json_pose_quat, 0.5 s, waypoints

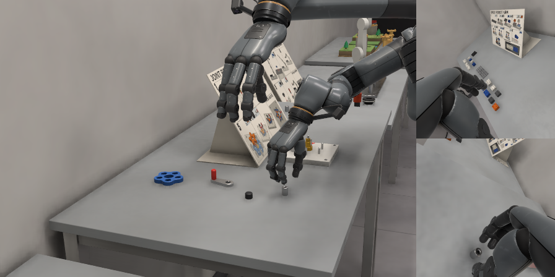R 382 308 872, -1 0 -100, 48 88 -1, 33, tips 16 22 123, 26 72 125, 6 72 125, -13 40 67. L 349 699 1153, 0 0 -100, -15 -99 0, 96, tips 17 13 122, 29 -106 123, 6 -107 125, -18 -107 121. Camera 48 1517 1373, 39 -87 -31, -91 -40 -3
{"right": {"position": [0.382, 0.308, 0.872], "rotation": [0.005, -0.245, -0.969, 0.003], "gripper": 0.033, "thumb": [0.016, 0.022, 0.123], "index": [0.026, 0.072, 0.125], "middle": [0.006, 0.072, 0.125], "ring": [-0.013, 0.040, 0.067]}, "left": {"position": [0.349, 0.699, 1.153], "rotation": [0.001, -0.997, 0.073, -0.001], "gripper": 0.096, "thumb": [0.017, 0.013, 0.122], "index": [0.029, -0.106, 0.123], "middle": [0.006, -0.107, 0.125], "ring": [-0.018, -0.107, 0.121]}}

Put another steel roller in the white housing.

{"right": {"position": [0.384, 0.315, 0.859], "rotation": [0.005, -0.245, -0.970, 0.002], "gripper": 0.027, "thumb": [0.016, 0.026, 0.123], "index": [0.026, 0.068, 0.125], "middle": [0.006, 0.068, 0.125]}, "left": {"position": [0.349, 0.699, 1.154]}}
